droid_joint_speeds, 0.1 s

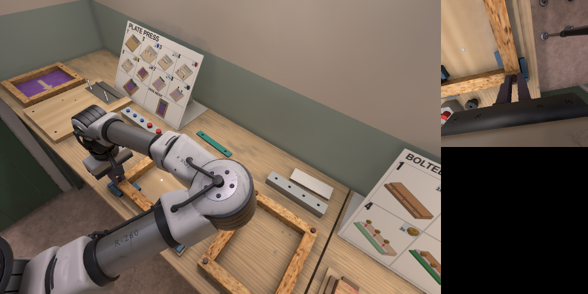R joints 33 108 -87 135 -75 79 9, 510 196 56, 0 0 -100, -100 -4 0, 13. Torso joints 595. Base. Camera 390 -248 644, 55 39 -74, 65 -76 8

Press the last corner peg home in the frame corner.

[-0.01, -0.01, -0.02, 0.03, -0.02, -0.02, 0.03, 1.00, 0.001, 0.000, 0.000, 0.00]
